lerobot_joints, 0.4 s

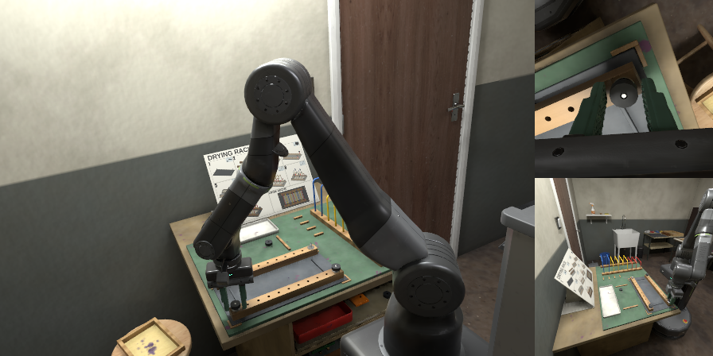R joints -50 42 100 0 38 70, 385 291 54, 0 0 -100, 34 94 0, 33. Torso joints 459. Base. Camera -362 469 690, 86 -35 -37, -41 -91 -10
{"j1.pos": -50.3, "j2.pos": 41.8, "j3.pos": 100.3, "j4.pos": 0.2, "j5.pos": 38.0, "j6.pos": 70.3, "grip.pos": 30, "t1.pos": 458.7, "forward.pos": 0.0, "left.pos": 0.0, "turn_left.pos": 0.0}

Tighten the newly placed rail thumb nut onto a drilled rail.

{"j1.pos": -50.2, "j2.pos": 41.8, "j3.pos": 100.3, "j4.pos": 0.5, "j5.pos": 37.9, "j6.pos": 18.2, "grip.pos": 30, "t1.pos": 458.8, "forward.pos": 0.1, "left.pos": 0.0, "turn_left.pos": 0.0}
